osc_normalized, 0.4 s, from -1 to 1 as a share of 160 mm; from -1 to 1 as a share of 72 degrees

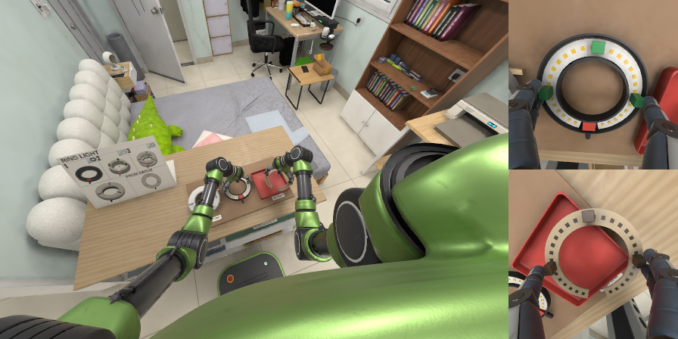R 487 -312 884, 0 0 -100, -66 -75 0, 126, tips 0 -77 145, 12 75 146, -12 74 146. L 539 -89 842, -1 0 -100, 1 -100 0, 126, tips 0 78 144, 12 -76 145, -12 -77 145. Base. Camera 98 -26 1705, 49 -18 -85, -35 -94 0

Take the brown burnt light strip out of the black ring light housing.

[0.000, 0.000, 0.000, 0.000, 0.000, 0.000, -0.89, 0.000, 0.000, 0.000, 0.000, 0.000, 0.000, 0.000, 0.000, 0.000, 0.000, 0.000, 0.000, 0.000, 0.000, 0.000, -1.00, 0.000, 0.055, -0.033, 0.000, -0.052, -0.027, 0.000, -0.057, -0.035, 0.000, 0.000, 0.000]
